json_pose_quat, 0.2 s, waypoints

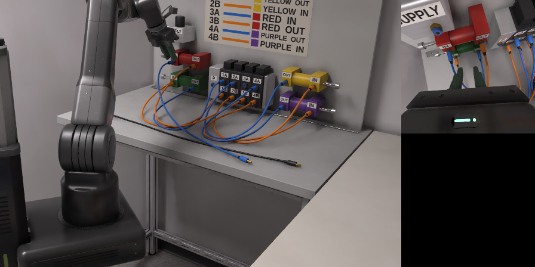R 485 559 184, 46 21 -86, 40 -91 0, 24. Base. Camera -150 -1106 565, 39 85 -36, 91 -41 4
{"arm": {"position": [0.485, 0.559, 0.184], "rotation": [0.055, -0.945, -0.199, -0.256], "gripper": 0.024}, "base": [0.000, 0.000, 0.000]}

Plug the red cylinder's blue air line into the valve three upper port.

{"arm": {"position": [0.481, 0.508, 0.183], "rotation": [0.036, -0.957, -0.127, -0.259]}}
